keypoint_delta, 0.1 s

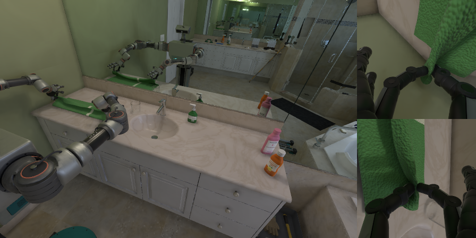R -502 699 1092, -14 66 74, 17 -72 67, 0, tips 0 -11 143, 23 78 145, 0 7 143, -23 87 141. L -1010 697 1272, -20 64 74, -12 73 -67, 0, tips 0 30 145, 23 -77 145, 0 12 139, -23 -77 145. Base. Camera 795, 4 57 82, 100 -7 0

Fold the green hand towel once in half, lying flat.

R500500500501497503499503497t500523487i500500500m500467478r500500500 L500500500500497503499504497t500486496i500500501m500507497r500500500 B500500500
